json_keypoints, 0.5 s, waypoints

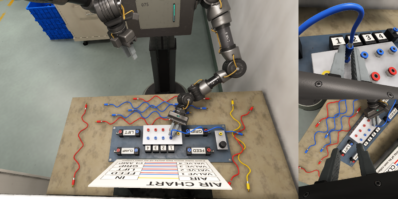R 420 -111 499, 11 20 -97, 57 79 23, 30. L 634 61 91, 84 -36 -40, -40 -92 0, 12. Base. Camera 948 52 1048, -49 -12 -87, -5 99 -11
{"right": {"points": [406.6, -135.8, 615.3, 405.7, -131.1, 492.8, 434.3, -91.5, 504.3]}, "left": {"points": [533.4, 104.5, 139.9, 627.6, 46.0, 91.5, 640.4, 75.5, 91.4]}, "base": [0.0, 0.0, 0.000]}

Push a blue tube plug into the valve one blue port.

{"right": {"points": [406.8, -135.8, 615.2, 405.9, -131.1, 492.7, 434.5, -91.6, 504.3]}, "left": {"points": [534.2, 104.5, 123.3, 630.8, 51.2, 74.8, 638.9, 70.0, 74.8]}, "base": [-0.1, 0.0, 0.000]}
